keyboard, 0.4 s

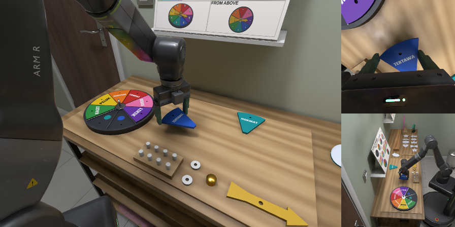R -10 373 475, -2 100 2, 87 1 49, 94. Base. Camera 444, -3 61 79, 100 5 0

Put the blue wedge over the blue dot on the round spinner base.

> a52 r4 w5 q38 j1 x8
